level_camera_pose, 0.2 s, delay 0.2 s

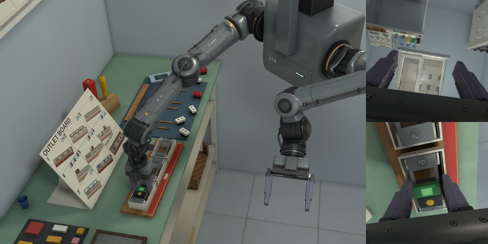R -245 1336 1307, 0 100 0, 96 0 -29, 52. L 206 983 878, -22 50 -84, 97 0 -26, 94. Base. Camera 1403, -4 62 78, 100 7 0
R439834577500600500596500471052 L551746469478550416597500474094 B500500500

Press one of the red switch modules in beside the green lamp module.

R436830595500600500598500482057 L551746470478550416597500474094
